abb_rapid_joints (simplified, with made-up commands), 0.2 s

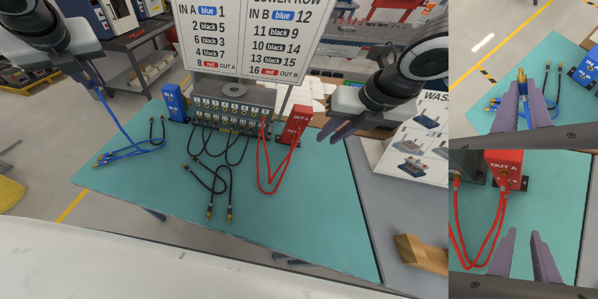R joints 89 51 -75 114 79 -96 67, 484 -228 1048, 29 -3 -96, -11 -99 0, 25. L joints 126 71 -104 121 70 -102 86, 465 429 1162, 46 45 -77, 70 -71 0, 15. Torso joints 404. Base. Head 10 52. Camera 144 13 1366, 61 11 -79, 17 -98 0
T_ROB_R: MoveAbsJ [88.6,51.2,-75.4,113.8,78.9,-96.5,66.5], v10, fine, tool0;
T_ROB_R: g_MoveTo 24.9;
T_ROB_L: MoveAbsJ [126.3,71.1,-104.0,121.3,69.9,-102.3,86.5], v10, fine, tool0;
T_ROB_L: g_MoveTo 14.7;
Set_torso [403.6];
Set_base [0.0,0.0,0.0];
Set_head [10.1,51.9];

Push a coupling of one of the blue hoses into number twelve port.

T_ROB_L: MoveAbsJ [129.3,76.6,-101.0,123.5,69.7,-99.9,74.7], v150, fine, tool0;
T_ROB_L: g_MoveTo 0.0;
Set_head [10.0,51.8];
